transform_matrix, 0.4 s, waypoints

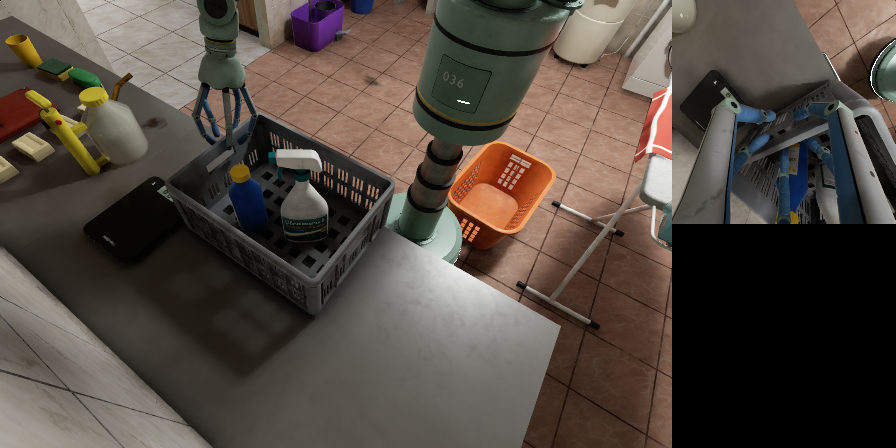R 572 -385 156, 24 0 -97, -1 100 0, 48, tips 0 -30 191, 29 -10 192, 18 25 191, -18 24 192, -28 -9 192. Camera 958 184 735, -48 -31 -82, -57 82 3
matrix: -0.971 -0.007 0.238 0.572 -0.006 1.000 0.005 -0.385 -0.238 0.003 -0.971 0.156; gripper: 0.048; thumb: 0.000 -0.030 0.191; index: 0.029 -0.010 0.192; middle: 0.018 0.025 0.191; ring: -0.018 0.024 0.192; little: -0.028 -0.009 0.192

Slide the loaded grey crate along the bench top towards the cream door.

matrix: -0.971 -0.007 0.238 0.573 -0.007 1.000 0.004 -0.384 -0.238 0.002 -0.971 0.156; gripper: 0.018; thumb: 0.000 -0.012 0.191; index: 0.011 -0.004 0.192; middle: 0.007 0.010 0.191; ring: -0.012 0.017 0.192; little: -0.014 -0.005 0.192
